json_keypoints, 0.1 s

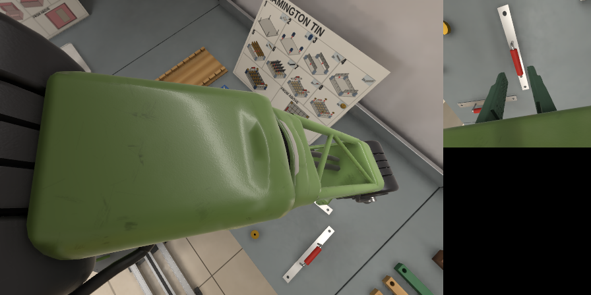R 1013 -140 943, 0 0 -100, 87 49 0, 36. Base. Camera 781 -143 1556, 3 32 -95, 95 -30 -7
{"arm": {"points": [1013.1, -139.8, 1062.9, 988.6, -153.3, 942.9, 1037.5, -126.1, 942.9]}, "base": [0.0, 0.0, 0.000]}

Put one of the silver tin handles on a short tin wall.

{"arm": {"points": [1013.2, -138.1, 1063.0, 988.7, -152.2, 943.0, 1037.6, -125.0, 942.9]}, "base": [-0.1, 0.0, 0.001]}
